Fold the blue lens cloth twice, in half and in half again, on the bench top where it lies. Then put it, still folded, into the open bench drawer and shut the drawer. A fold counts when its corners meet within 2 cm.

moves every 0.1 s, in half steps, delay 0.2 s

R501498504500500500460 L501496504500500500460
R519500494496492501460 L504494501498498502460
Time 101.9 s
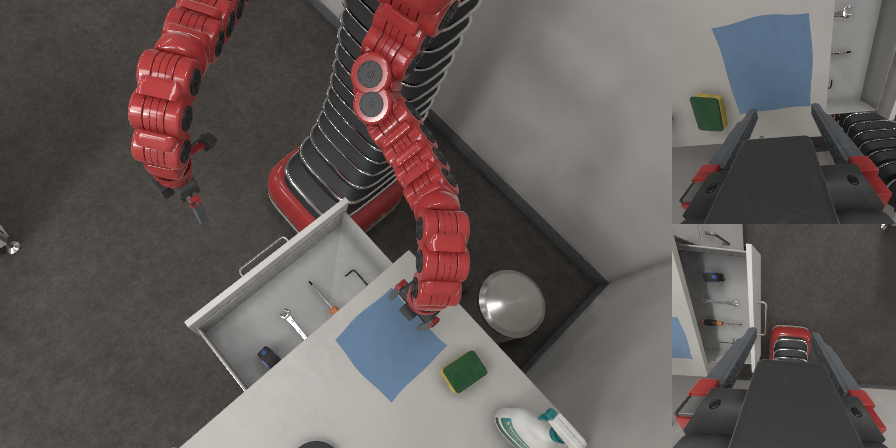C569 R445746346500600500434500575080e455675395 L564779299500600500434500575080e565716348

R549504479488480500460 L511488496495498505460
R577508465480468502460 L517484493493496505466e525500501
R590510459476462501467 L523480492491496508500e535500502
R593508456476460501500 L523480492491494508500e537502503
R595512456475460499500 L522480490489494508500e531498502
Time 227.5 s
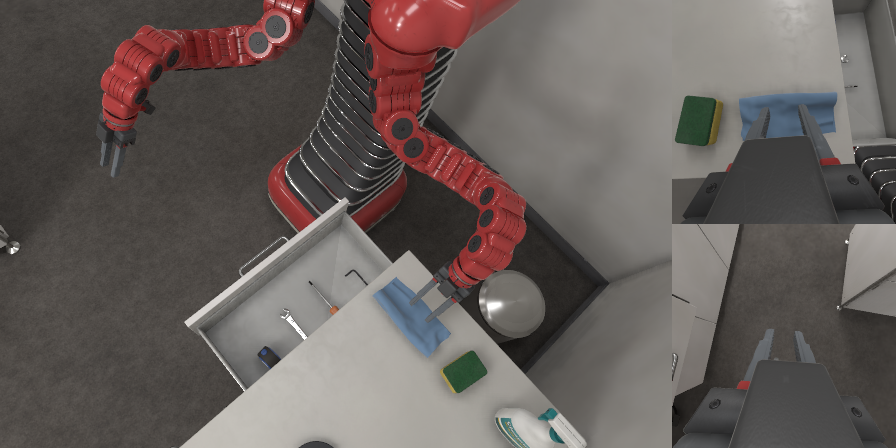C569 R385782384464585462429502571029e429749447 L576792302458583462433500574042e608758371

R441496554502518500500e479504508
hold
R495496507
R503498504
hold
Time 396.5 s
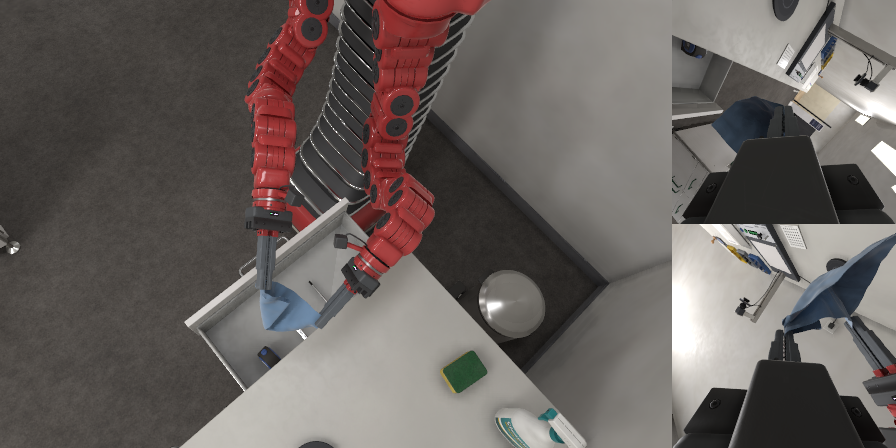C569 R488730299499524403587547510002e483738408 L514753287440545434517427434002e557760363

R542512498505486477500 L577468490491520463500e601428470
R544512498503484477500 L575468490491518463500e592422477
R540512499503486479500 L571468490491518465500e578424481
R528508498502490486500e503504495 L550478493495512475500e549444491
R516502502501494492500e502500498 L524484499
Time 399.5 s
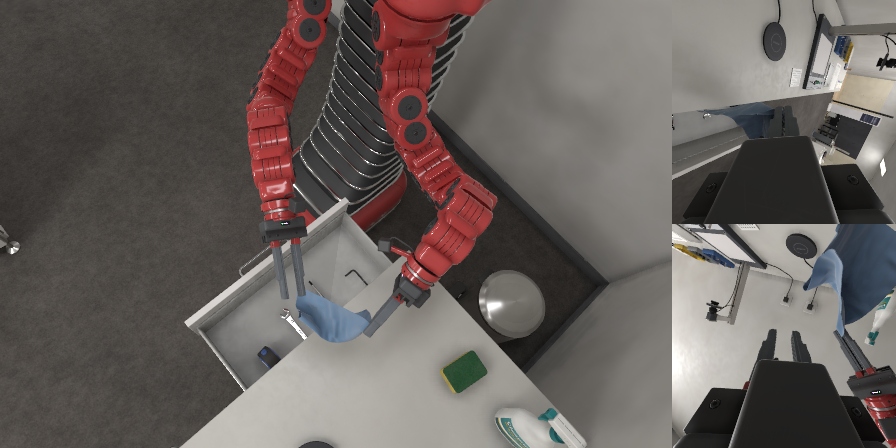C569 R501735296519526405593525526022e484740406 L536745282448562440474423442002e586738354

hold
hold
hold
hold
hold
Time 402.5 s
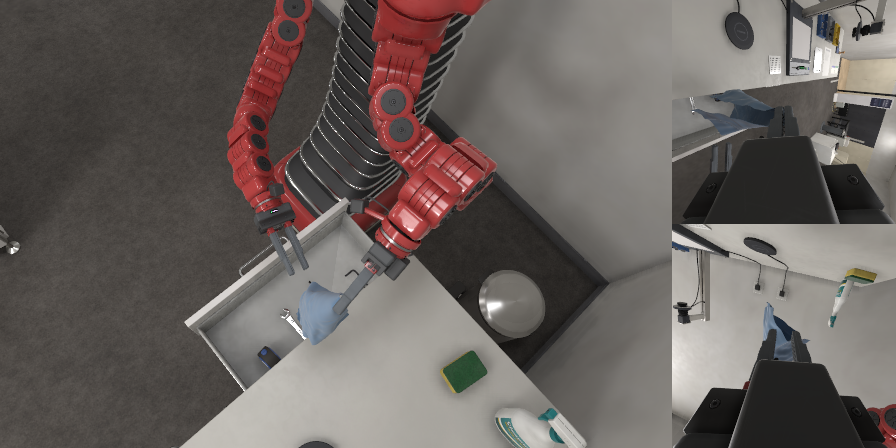C569 R503760316544508411588514545022e474769425 L519712287449562440460421453002e578707348

hold
hold
hold
hold
hold
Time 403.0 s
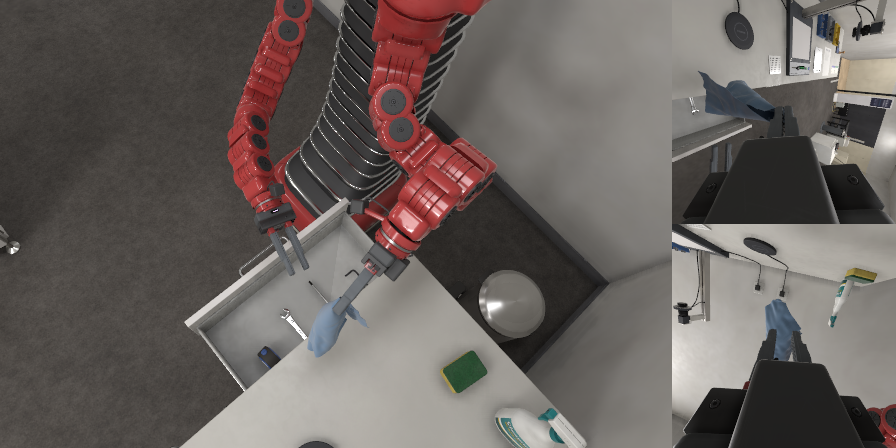C569 R503760316544509411588514545022e474769425 L519712287449562440460421453002e578707348

hold
hold
hold
hold
hold
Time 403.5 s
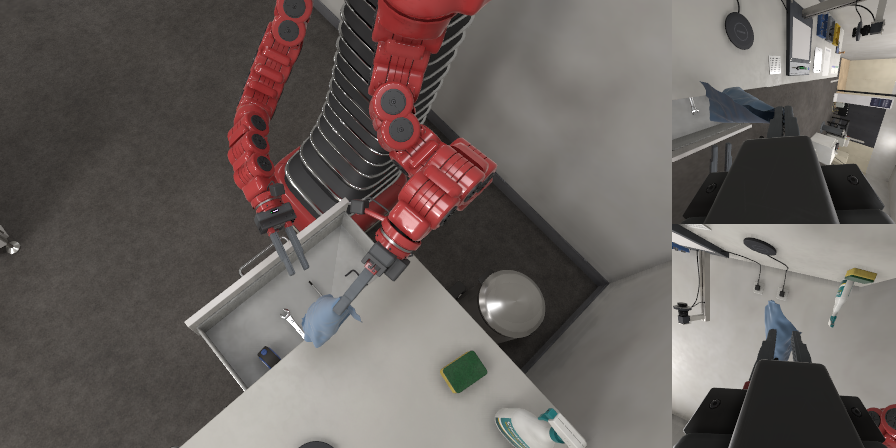C569 R503760316544509411588514545022e474769425 L519712287449562440460421453002e578707348

hold
hold
hold
hold
hold
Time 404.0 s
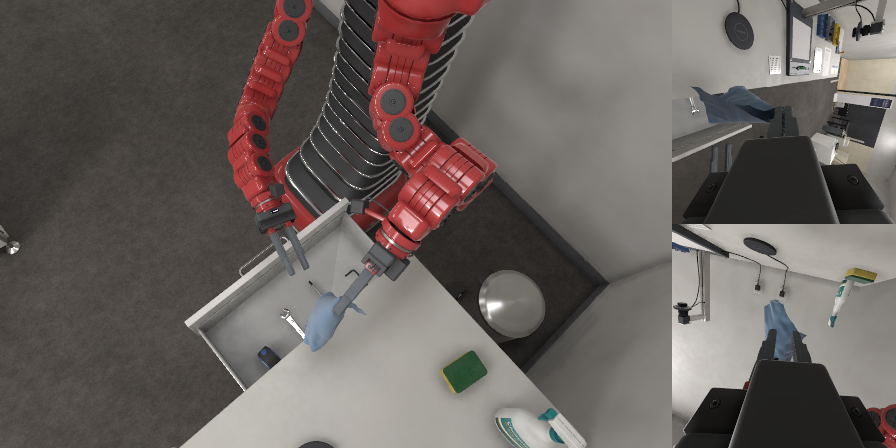C569 R503760316544509411588514545022e474769425 L519712287449562440460421453002e578707348

hold
hold
hold
hold
hold
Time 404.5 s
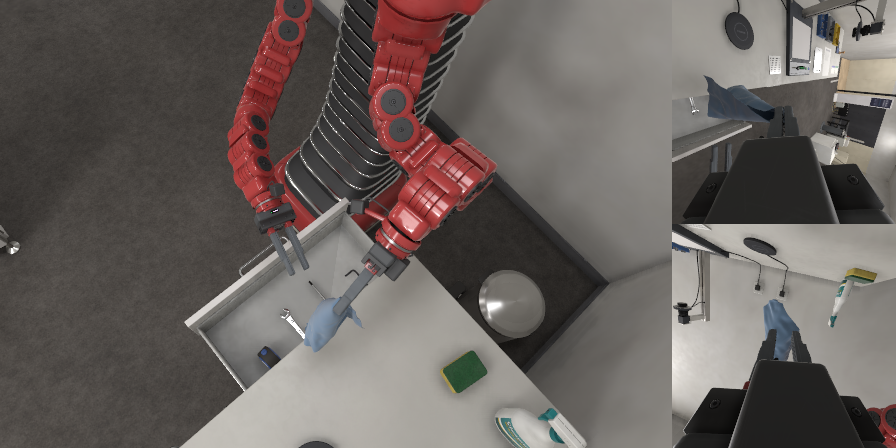C569 R503760316544509411588514545022e474769425 L519712287449562440460421453002e578707348

hold
hold
hold
hold
hold
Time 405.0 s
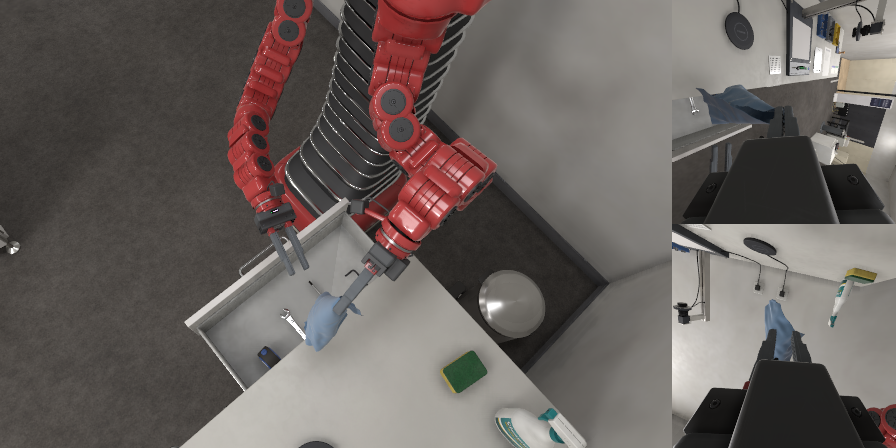C569 R503760316544509411588514545022e474769425 L519712287449562440460421453002e578707348

hold
hold
hold
hold
hold
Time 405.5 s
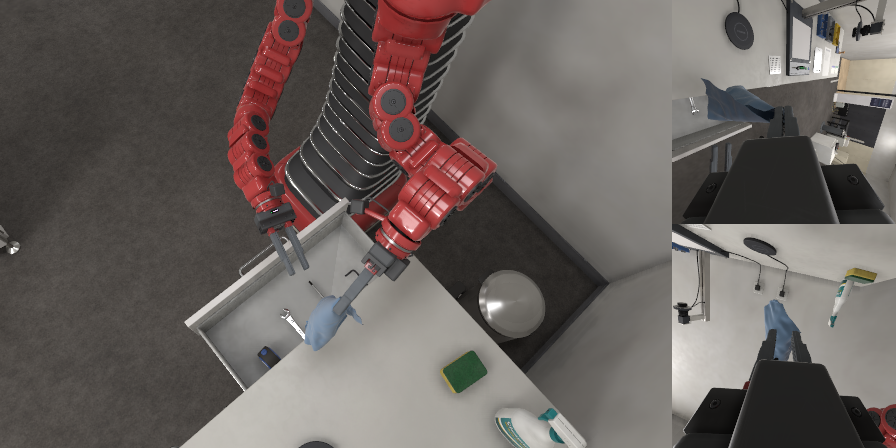C569 R503760316544509411588514545022e474769425 L519712287449562440460421453002e578707348

hold
hold
hold
hold
hold
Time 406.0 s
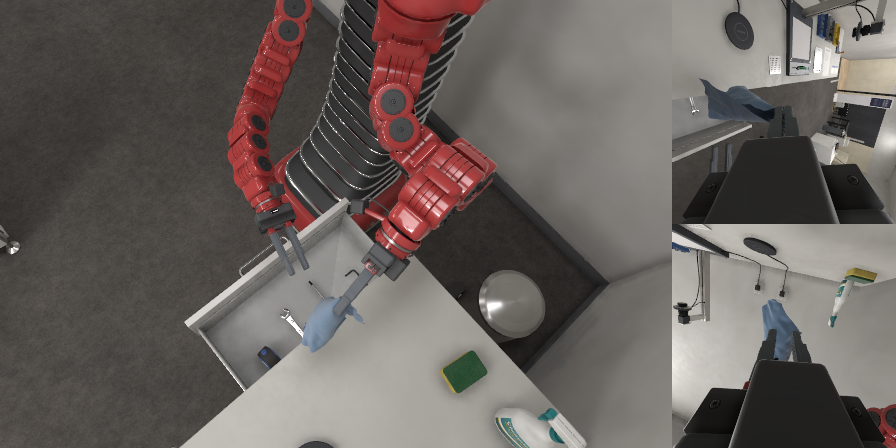C569 R503760316544509411588514545022e474769425 L519712287449562440460421453002e578707348

hold
hold
hold
hold
hold
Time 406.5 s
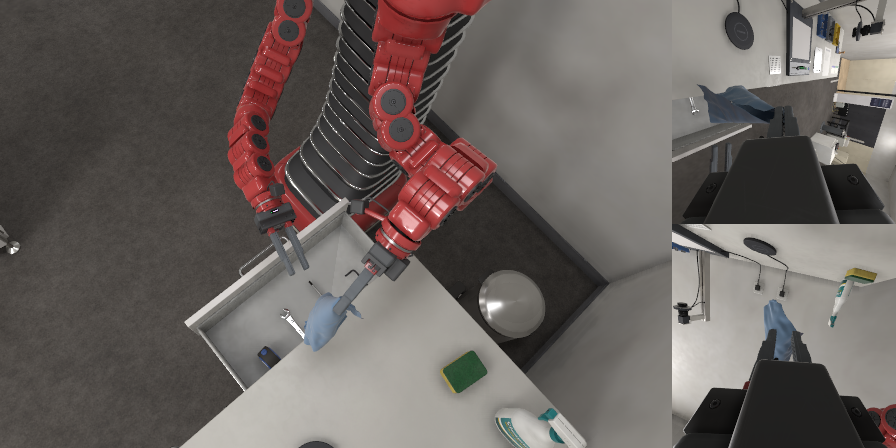C569 R503760316544509411588514545022e474769425 L519712287449562440460421453002e578707348

hold
hold
hold
hold
hold
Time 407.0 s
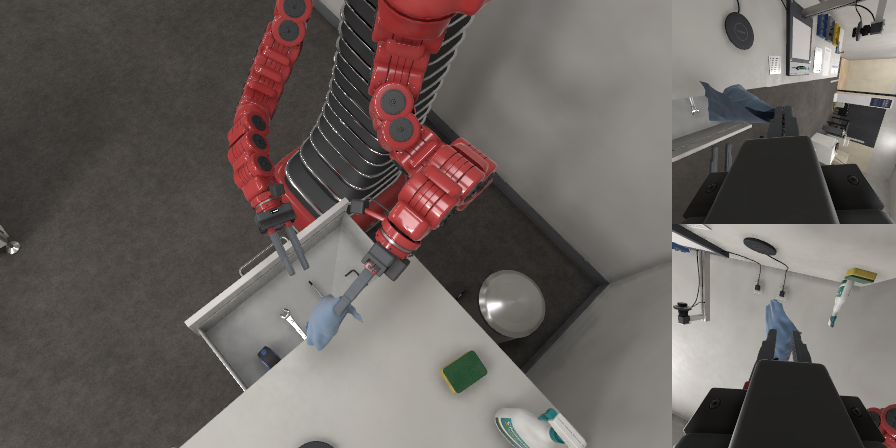C569 R503760316544509411588514545022e474769425 L519712287449562440460421453002e578707348

hold
hold
hold
hold
hold
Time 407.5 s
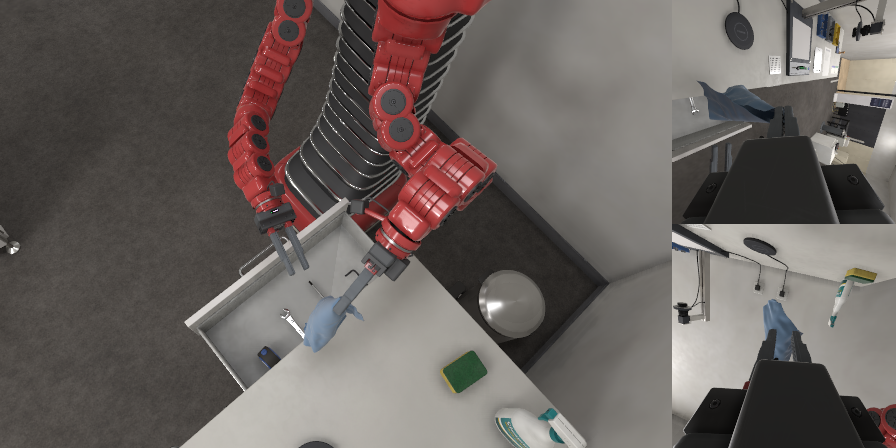C569 R503760316544509411588514545022e474769425 L519712287449562440460421453002e578707348

hold
hold
hold
hold
hold
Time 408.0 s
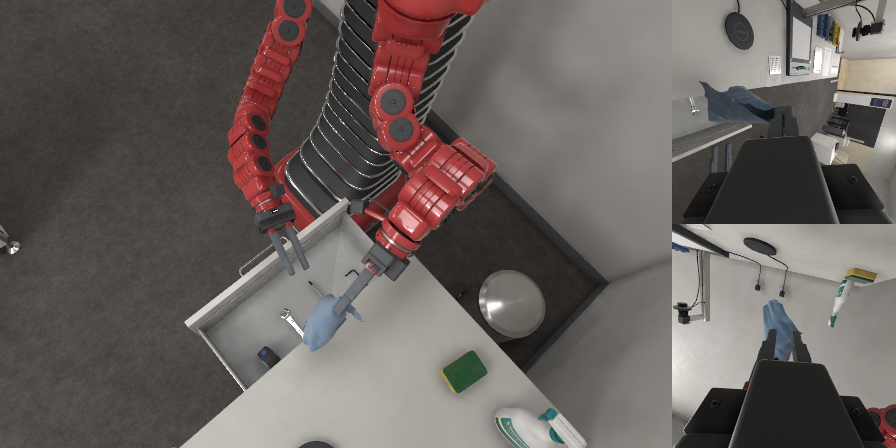C569 R503760316544509411588514545022e474769425 L519712287449562440460421453002e578707348

hold
hold
hold
hold
hold
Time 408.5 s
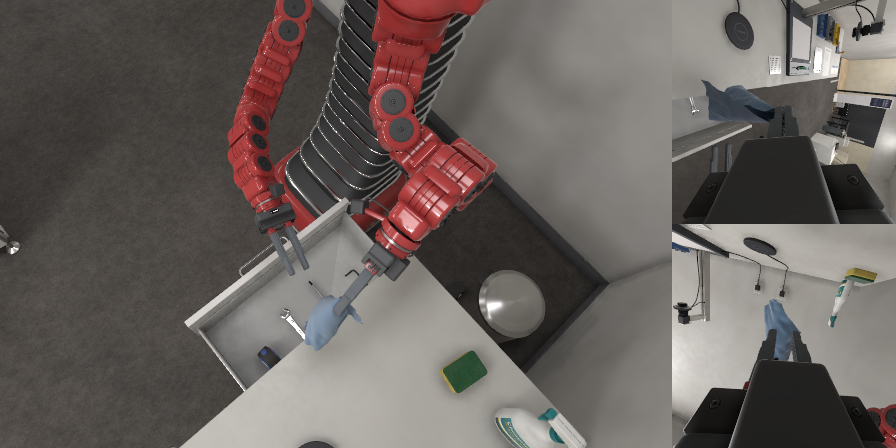C569 R503760316544509411588514545022e474769425 L519712287449562440460421453002e578707348

hold
hold
hold
hold
hold
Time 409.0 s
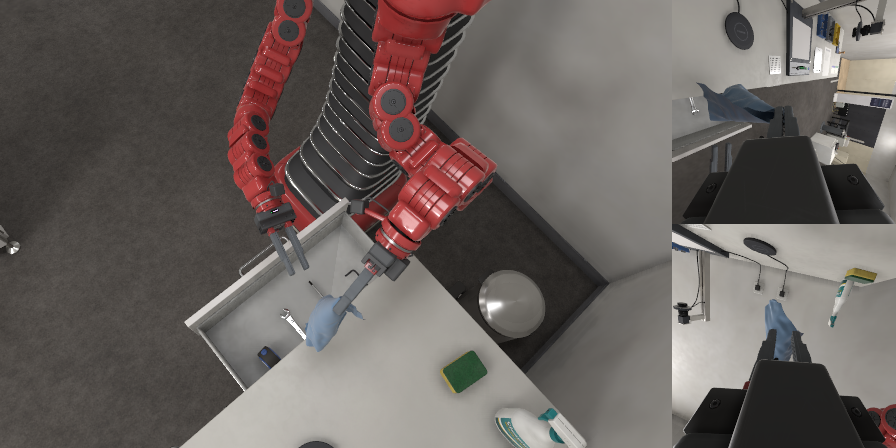C569 R503760316544509411588514545022e474769425 L519712287449562440460421453002e578707348

hold
hold
hold
hold
hold
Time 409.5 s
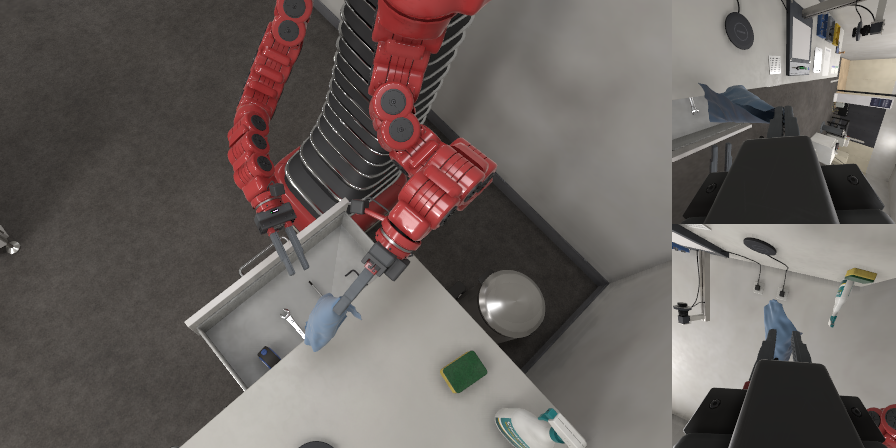C569 R503760316544509411588514545022e474769425 L519712287449562440460421453002e578707348

hold
hold
hold
hold
hold
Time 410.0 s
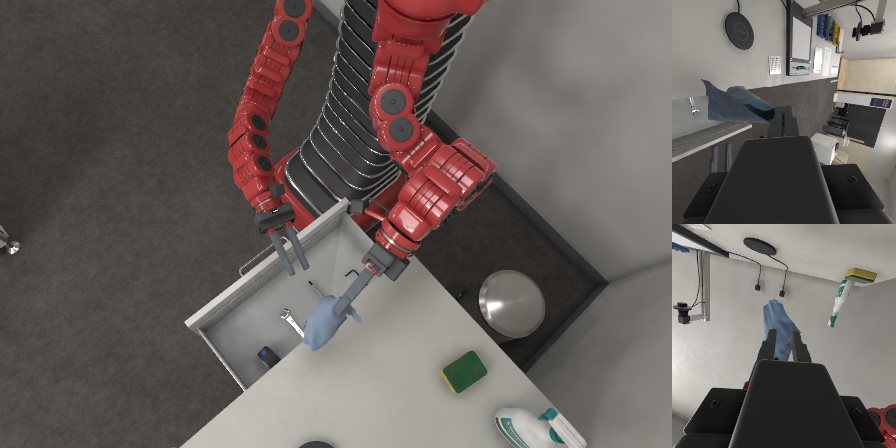C569 R503760316544509411588514545022e474769425 L519712287449562440460421453002e578707348

hold
hold
hold
hold
hold
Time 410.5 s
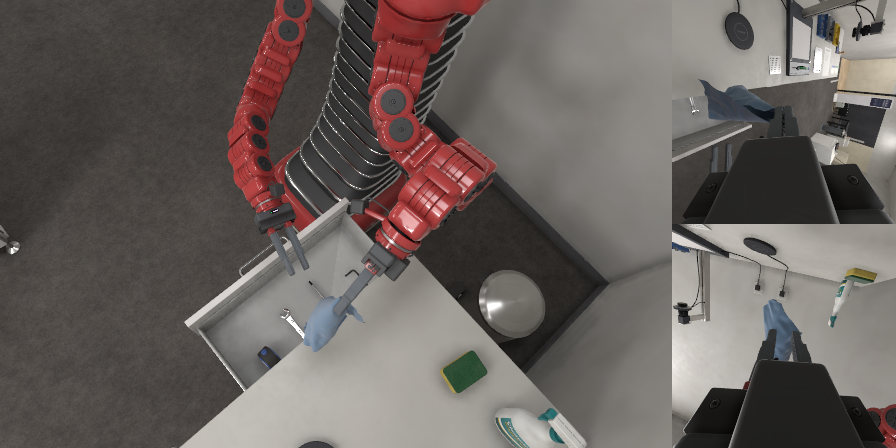C569 R503760316544509411588514545022e474769425 L519712287449562440460421453002e578707348

hold
hold
hold
hold
hold
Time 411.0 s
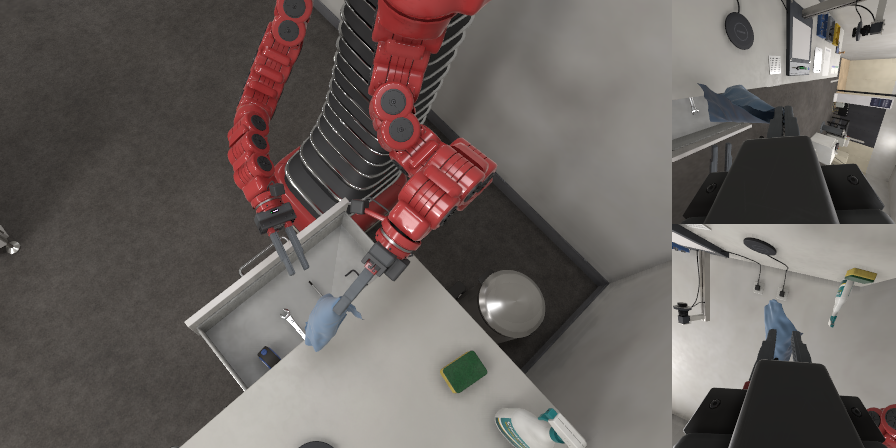C569 R503760316544509411588514545022e474769425 L519712287449562440460421453002e578707348

R499500504494500513500 L501496504498496500500
R497502506488500528500 L500496502498492500500
R497502508483500539500 L500498502498488500500
R497502508481500541500 L500498502500488500500
R497504506482500543500 L502498502500488500500
R497504506482500543500 L502496502500488500500
R497504506481500541500 L502496502498488500500
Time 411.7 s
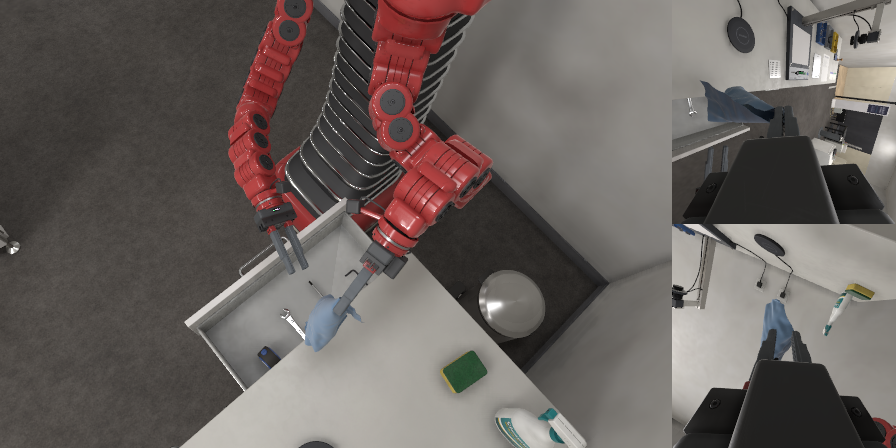C569 R503760316543510410584534543022e474769426 L519712286452561437463421451002e578707349

R495504507481498541500 L502496502498486500500
R495504507481498541500 L502496502498486500500
R495502507481500541500 L502496502498488500500
R497502506481500541500e495500509 L502498502498488500500e487504496
R499502506479500541500 L502498502498488500500
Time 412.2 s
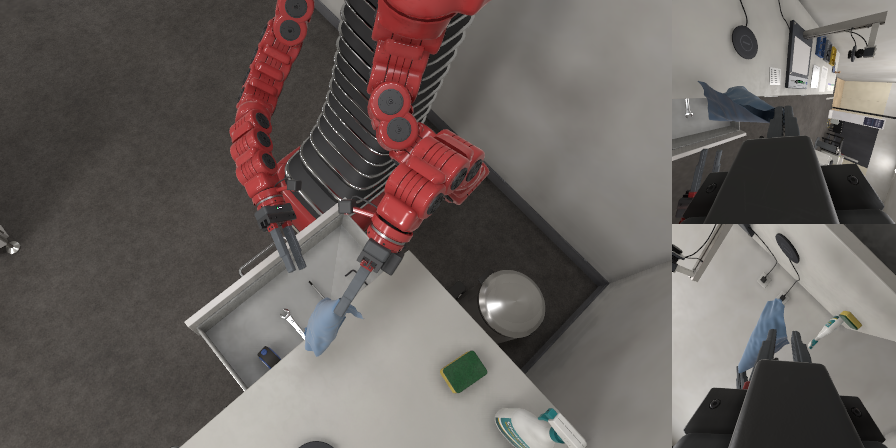C569 R502762317540511409568563537022e474769427 L520712286458561432468420449002e576706351

R499502506479498541500 L502496502500488502500
R499502506481500541500 L502496502500488502500
R497502505481500541500 L502494502500486500500
R498500502482500543500 L502496502498486500500
R496500503481500541500 L500496502498486500500
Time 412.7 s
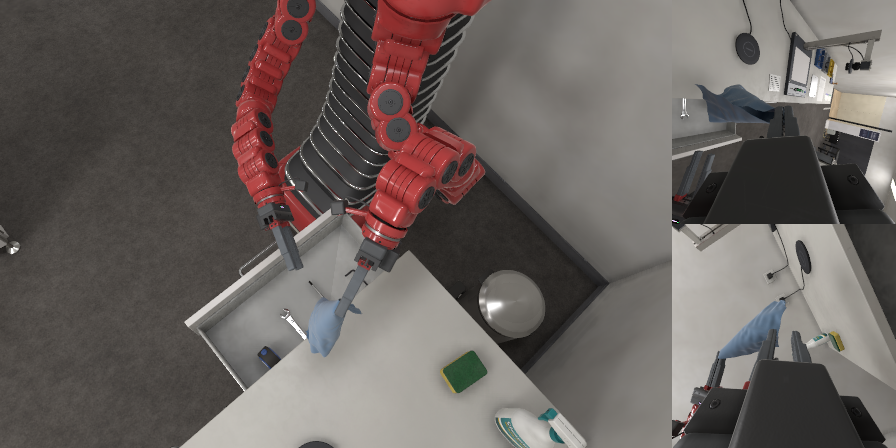C569 R501763318537510408545585527022e473770429 L520712285464560429473420446002e574706351

R498500502481500541500 L502496502498488500500
R500502502481500541500 L502496502498488500500
R500502500481500541500 L502496502498488500500
R500502500481500541500 L502498502498486500500
R500500500481500541500 L502498502500486500500
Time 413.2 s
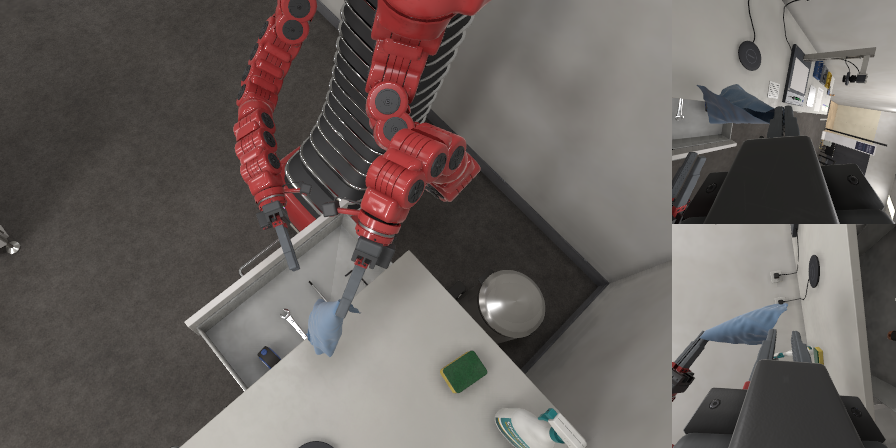C569 R501764318535509407516598515022e474771430 L520712285471559425479420445002e572705352

R500500500482500543500 L500496502500486500500
R500500498484500543500 L502496502500488500500e477502491
R499502496484500543500 L502496502498488500500
R501502496486502542500 L502498502498488500500
R503502495486502542500 L502498502500488500500
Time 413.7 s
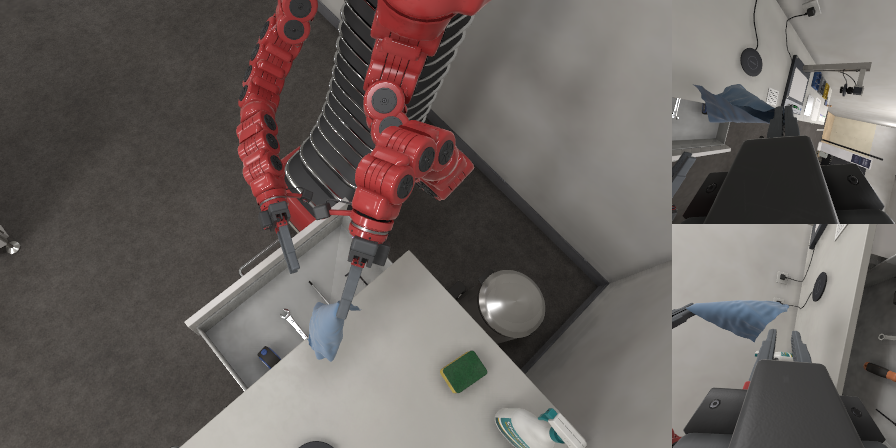C569 R501765317532507406484599502022e475772430 L521712284479559422484419443002e568705352

R503500495486502542500 L502496502500488500500
R503500494486502542500 L502496502500486500500
R501500492484502543500 L502496502498486500500
R503498492484502545500 L502498502498486500500
R501498492484502545500 L505498503500488500500
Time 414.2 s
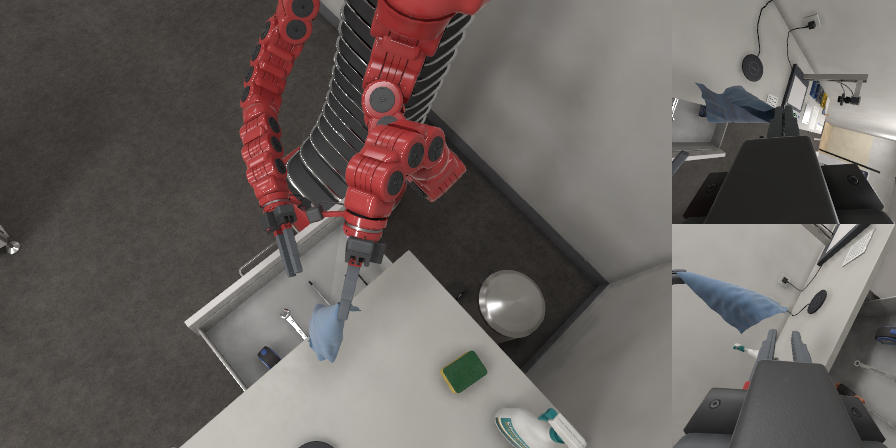C569 R501766315530507405454588492022e476771429 L521712284486559420489419442002e564705351

R503498492486502544500 L502498502500488500500
R505500489486500542500 L502496502500488500500
R505502489486500542500 L502498500498488500500
R504502487486502542500 L502498502498488502500
R503500490486502542500 L502500502
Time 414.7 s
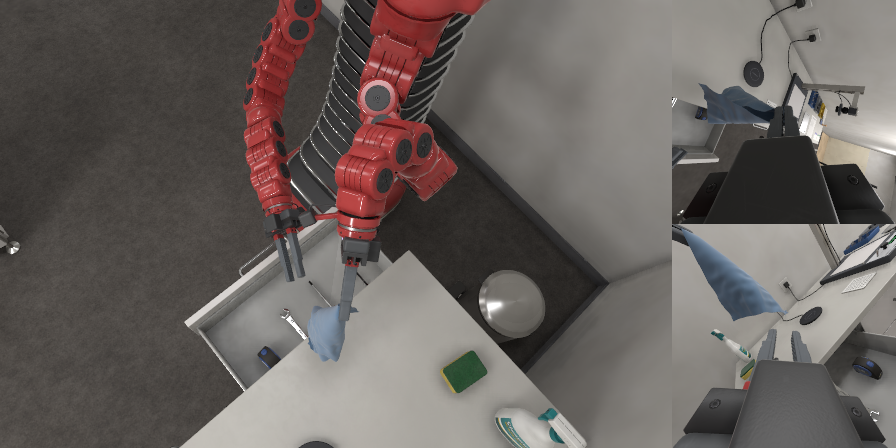C569 R502766313527505404428567484022e478771428 L522712284493558419495419442002e560705352

R505498489486502542500
R505498489486502542500 L502498502498498500500
R507498489484502543500 L502498502498498500500
R505500489484502543500 L502500500498496500500
R503500490484502543500 L502500500498496502500
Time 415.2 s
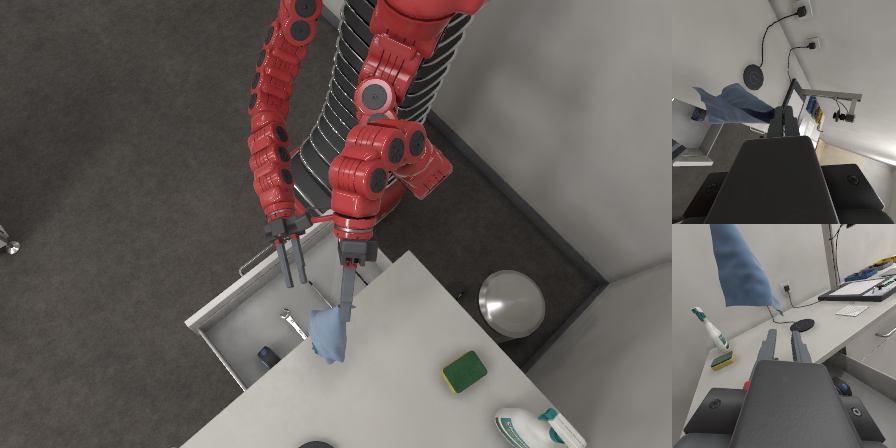C569 R503767309525503403411539479022e482772425 L522713283497558418498418442002e558705352

R503500490486502542500 L502500500498496502500
R503500490487502540500 L502498502498496502500
R503498494490500530500
hold
hold
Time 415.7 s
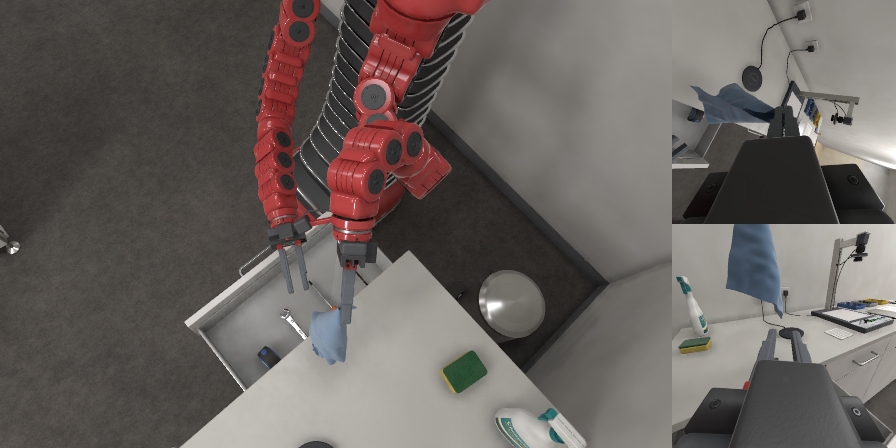C569 R503767306523500403403507477022e486773423 L522713282499557418501418443002e558705353

hold
hold
hold
hold
hold
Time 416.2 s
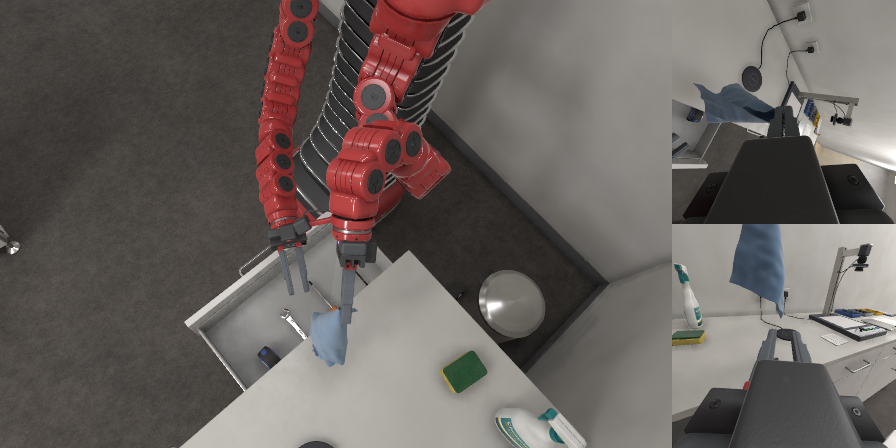C569 R504767306523500403403500477022e487774422 L522713282499556417501417444002e558705353

hold
hold
R486494500500504500506 L481498509498504500500
R471492496500508500500 L459498514498510498500
R459490493500512500500 L442498518496514499500
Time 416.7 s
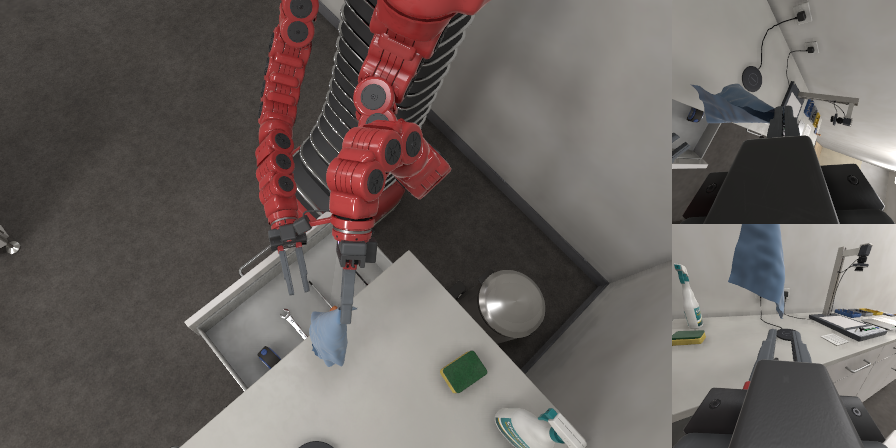C569 R504767306523500403403500477022e487773422 L522713282499556417501417444002e558705353

R455492494500512500500 L438498519496514499500
R455492494500512500500 L440498520496514501500
R457494494500512500500 L440498520498514500500
R457492494500512500500 L440496520498516500500
R455492494500512500500 L438498520498516500500
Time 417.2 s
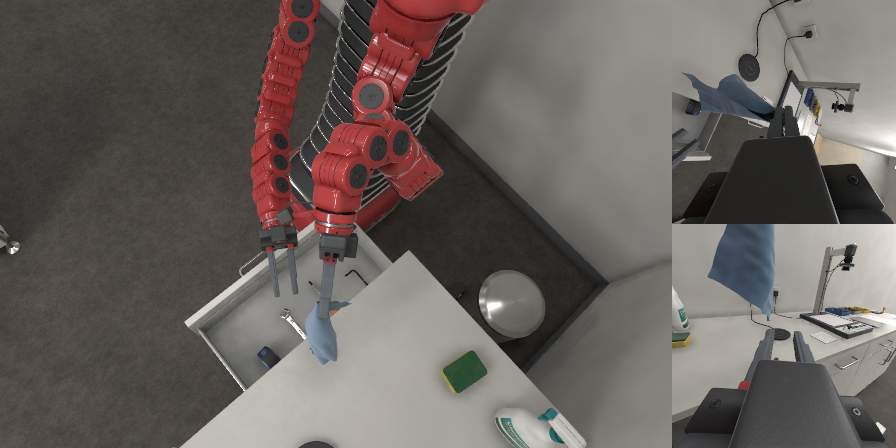C569 R495766304516500401401500484028e484772421 L511714285492554417495416446002e552707352

R453492492500514500500 L438498520496516499500
R457494494500512500500 L442498520496514499500
R469496496 L461496513e471512498
L481496509
R498498502500502500500
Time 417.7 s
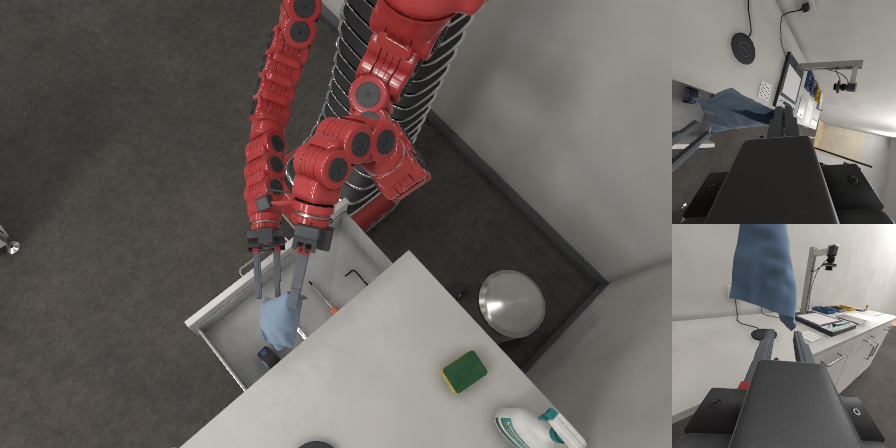C569 R486765302508499400400500492028e482770420 L499714289483553417489415448002e547708352

hold
hold
L501496504
hold
hold
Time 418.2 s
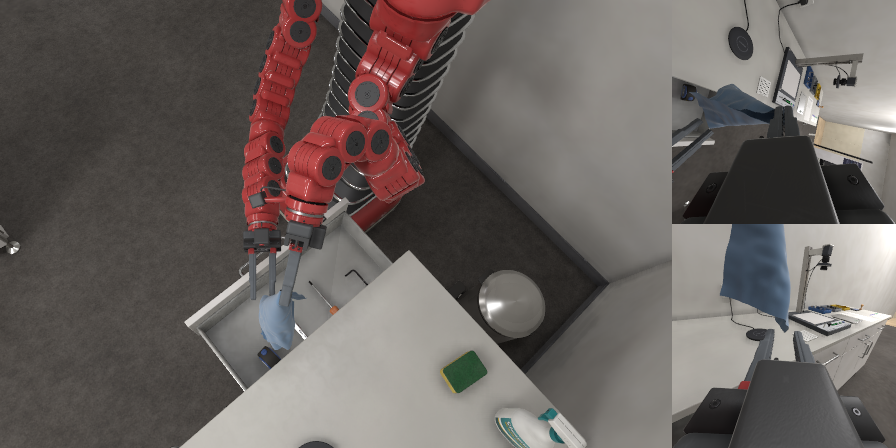C569 R484765302506500400400500494028e482770420 L496714289482553417488415448002e545709352

hold
hold
hold
hold
hold
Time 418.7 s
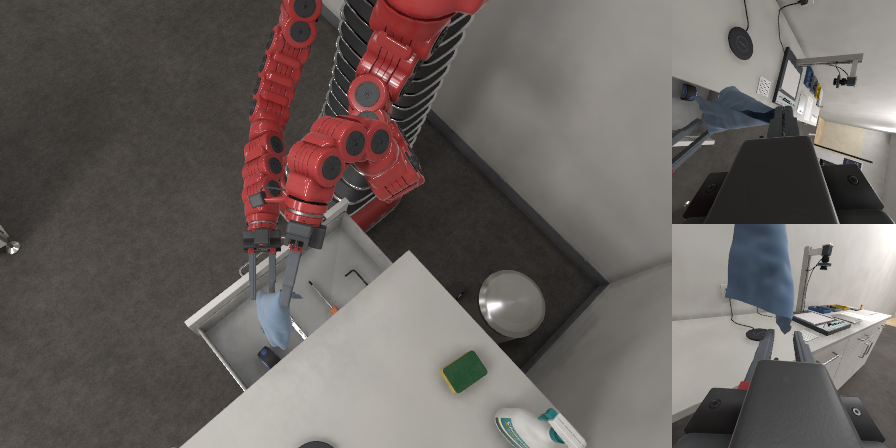C569 R484765302506500400400500494028e482770420 L496714289482553417488415448002e545709352

hold
hold
hold
hold
hold
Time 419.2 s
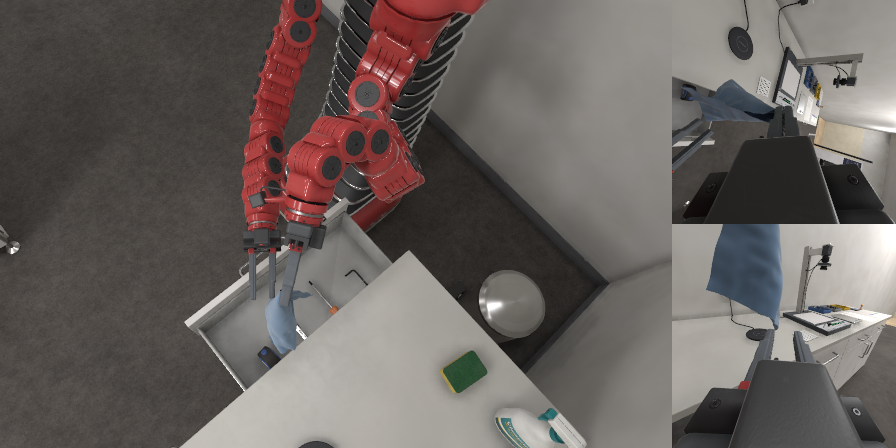C569 R484765302506500400400500494028e482770420 L496714289482553417488415448002e545709352

hold
hold
hold
hold
hold
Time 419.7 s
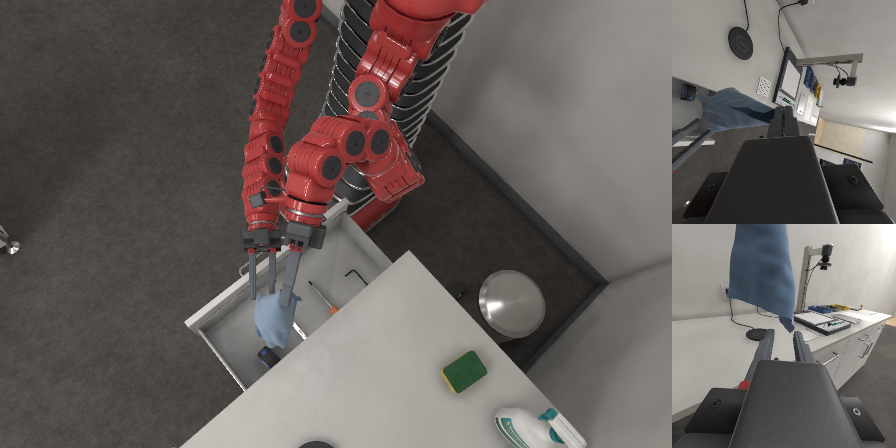C569 R484765302506500400400500494028e482770420 L496714289482553417488415448002e545709352

hold
hold
hold
hold
hold
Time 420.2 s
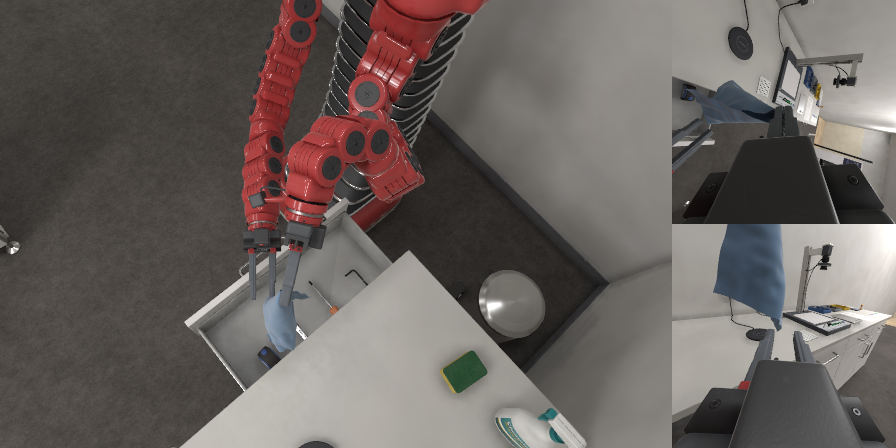C569 R484765302506500400400500494028e482770420 L496714289482553417488415448002e545709352

hold
hold
hold
hold
hold
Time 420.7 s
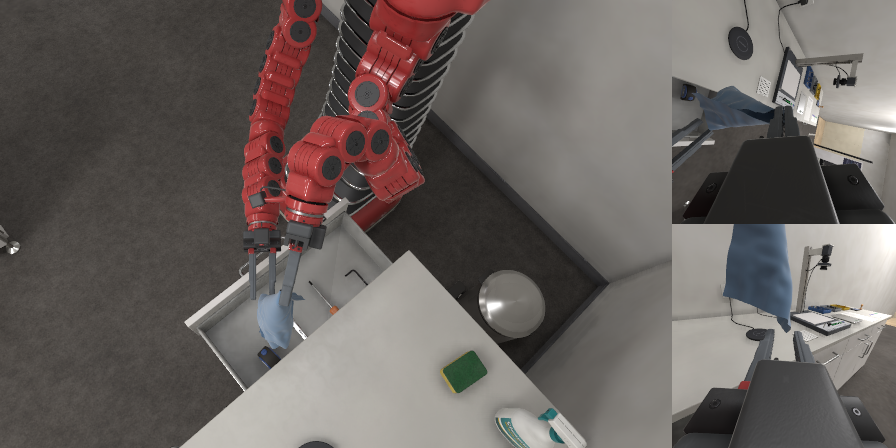C569 R484765302506500400400500494028e482770420 L496714289482553417488415448002e545709352

hold
hold
hold
hold
hold
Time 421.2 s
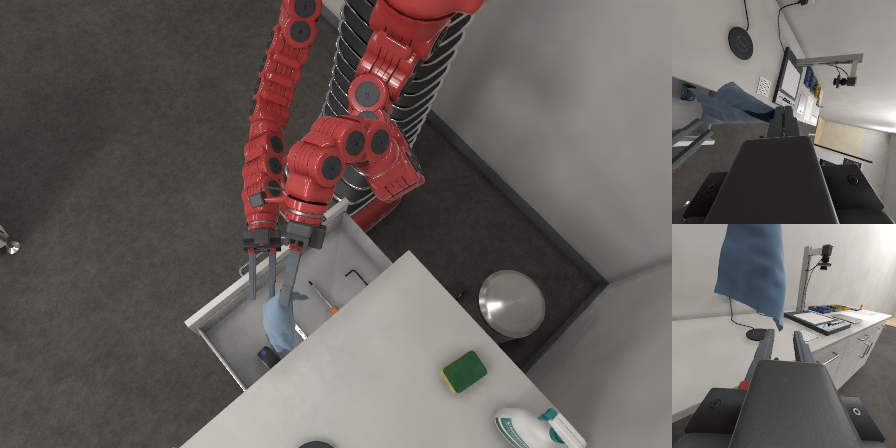C569 R484765302506500400400500494028e482770420 L496714289482553417488415448002e545709352

hold
hold
hold
hold
hold
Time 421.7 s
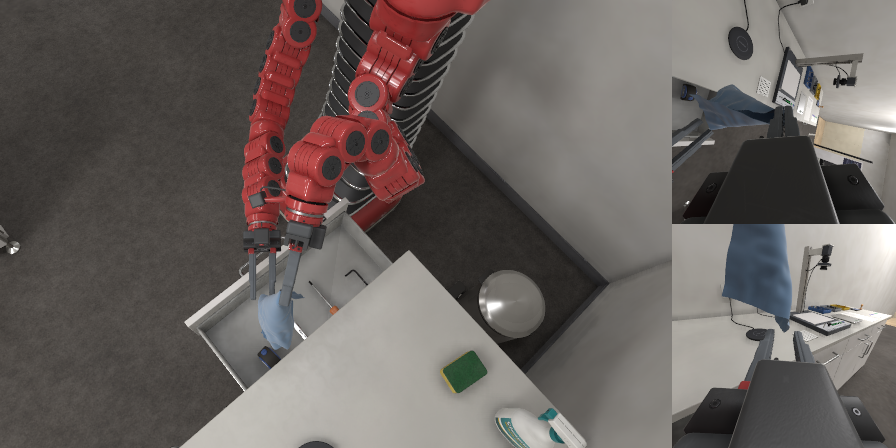C569 R484765302506500400400500494028e482770420 L496714289482553417488415448002e545709352

hold
hold
hold
hold
hold
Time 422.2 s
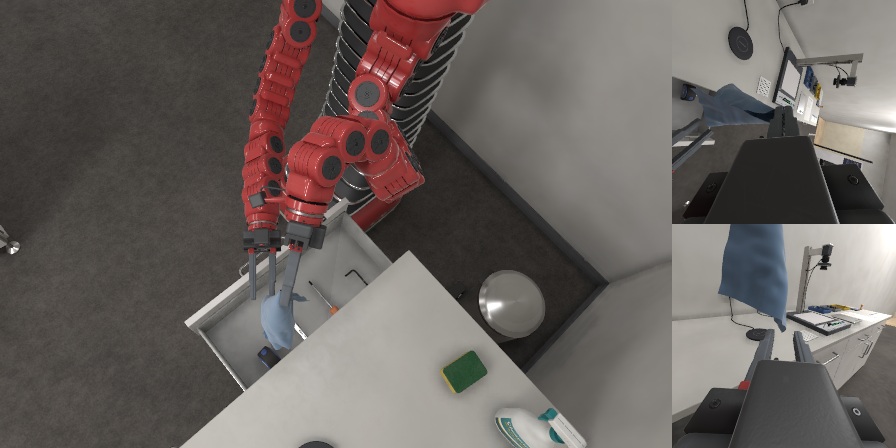C569 R484765302506500400400500494028e482770420 L496714289482553417488415448002e545709352

hold
hold
hold
hold
hold
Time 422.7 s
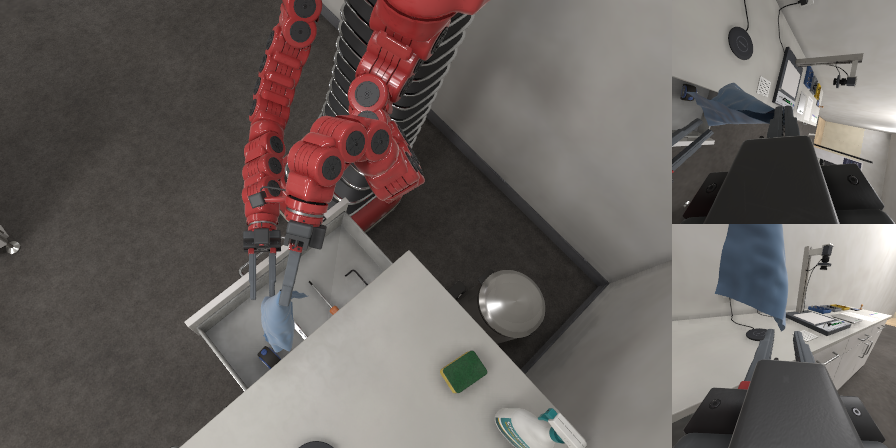C569 R484765302506500400400500494028e482770420 L496714289482553417488415448002e545709352

hold
hold
hold
hold
hold
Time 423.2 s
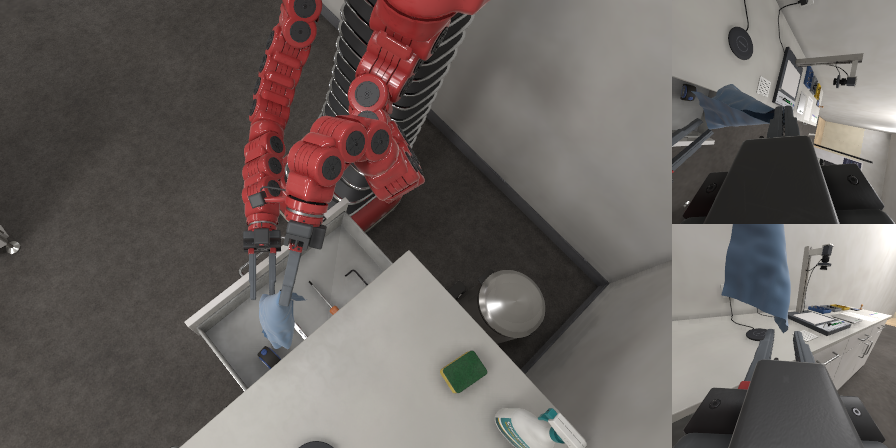C569 R484765302506500400400500494028e482770420 L496714289482553417488415448002e545709352

R504494483510494503500
R507492465521490503500
R507492451529486504500
R505492449527488502500
R502498455520492501500
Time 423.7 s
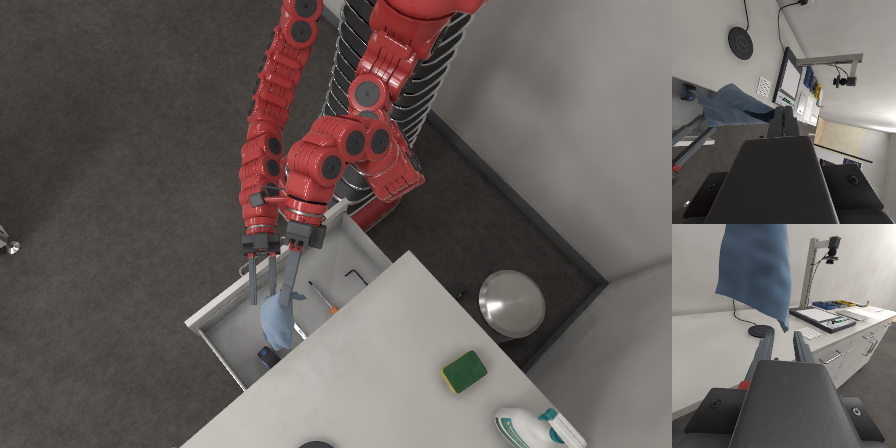C569 R485765298510506401400499490028e482767417 L496714290482553417488415448002e545709352

R505496461
R504498467
R506500469
R504502469
R504500469
